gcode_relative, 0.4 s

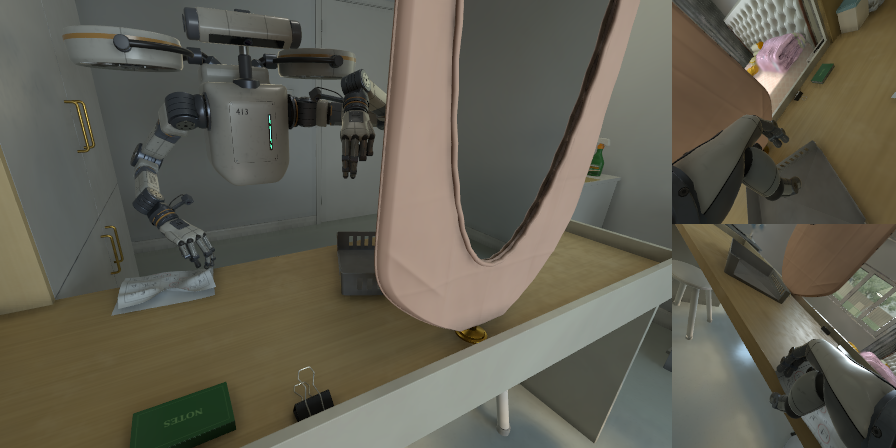R 234 -199 16, 20 19 -96, 78 56 27, 31, tips 15 24 125, 23 70 126, 6 70 126, -10 40 66, -22 39 59. L 422 146 284, 1 -1 -100, -89 45 -1, 54, tips 15 -12 124, 24 -82 126, 6 -82 125, -10 -40 66, -21 -39 59. Camera 1089 -229 438, -83 43 -36, 45 89 2

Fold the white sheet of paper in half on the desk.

T1 G91 G1 X1.5 Y-8.4 Z36.1 A0.3 B-0.2 C-0.5 S43.7
T1 M100 (thumb) -0.1 -9.1 0.0
T1 M100 (index) 0.0 9.4 0.2
T1 M100 (middle) 0.0 8.7 0.7
T2 G91 G1 X0.0 Y0.0 Z0.0 A0.0 B0.0 C0.0 S54.2
